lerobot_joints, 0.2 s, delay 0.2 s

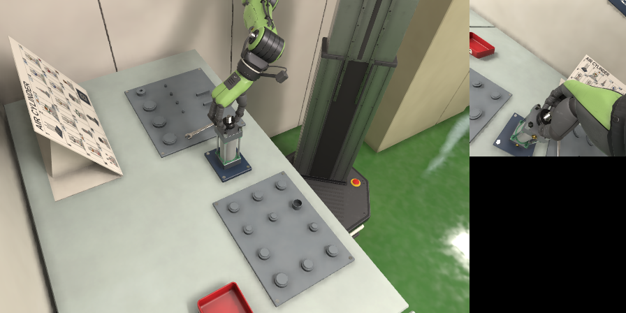R joints -10 33 115 -84 63, 404 -378 171, 0 0 -100, 62 -78 0, 28, tips 15 25 124, 24 68 125, 6 68 125, -10 43 56. Torso joints 938. Base. Camera 1107 -255 881, -63 -9 -77, -18 98 3
{"j1.pos": -10.3, "j2.pos": 33.2, "j3.pos": 114.9, "j4.pos": -84.1, "j5.pos": 63.5, "grip.pos": 29, "thumb_x.pos": 15.4, "thumb_y.pos": 24.7, "thumb_z.pos": 124.1, "index_x.pos": 24.2, "index_y.pos": 68.0, "index_z.pos": 125.1, "middle_x.pos": 5.6, "middle_y.pos": 67.9, "middle_z.pos": 125.3, "ring_x.pos": -9.8, "ring_y.pos": 42.7, "ring_z.pos": 56.0, "t1.pos": 937.8, "forward.pos": 0.0, "left.pos": 0.0, "turn_left.pos": 0.0}

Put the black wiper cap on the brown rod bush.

{"j1.pos": -10.7, "j2.pos": 33.1, "j3.pos": 114.3, "j4.pos": -82.8, "j5.pos": 63.0, "grip.pos": 12, "thumb_x.pos": 16.3, "thumb_y.pos": 37.3, "thumb_z.pos": 121.2, "index_x.pos": 23.2, "index_y.pos": 61.7, "index_z.pos": 123.5, "middle_x.pos": 5.6, "middle_y.pos": 62.6, "middle_z.pos": 123.5, "ring_x.pos": -9.8, "ring_y.pos": 42.4, "ring_z.pos": 55.8, "t1.pos": 937.8, "forward.pos": 0.0, "left.pos": 0.0, "turn_left.pos": 0.0}
